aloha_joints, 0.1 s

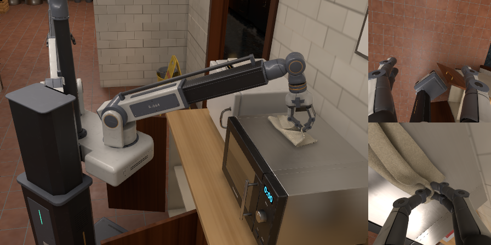R joints 69 114 272 0 -97 10, 307 -826 1249, 10 -27 -96, 19 -94 28, 0, tips 0 -4 145, 12 9 146, -12 10 146. L joints 50 115 192 0 -103 90, 439 634 1224, 13 15 -98, 76 -65 0, 126, tips 0 74 145, 12 -73 147, -12 -73 146. Torso joints 697. Camera -868 -1055 1896, 73 46 -50, 55 -83 4
[0.875, 2.004, 0.192, 0.003, -1.801, 1.565, 1.00, 0.000, 0.074, 0.145, 0.012, -0.073, 0.147, -0.012, -0.073, 0.146, 1.199, 1.982, 0.272, 0.001, -1.693, 0.169, 0.00, 0.000, -0.004, 0.145, 0.012, 0.009, 0.146, -0.012, 0.010, 0.146, 0.697]

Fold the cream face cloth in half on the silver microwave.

[0.875, 2.004, 0.192, 0.003, -1.801, 1.565, 1.00, 0.000, 0.074, 0.145, 0.012, -0.073, 0.147, -0.012, -0.073, 0.146, 1.191, 1.954, 0.271, -0.002, -1.654, 0.229, 0.00, 0.000, 0.027, 0.123, 0.012, -0.016, 0.133, -0.012, -0.016, 0.133, 0.697]
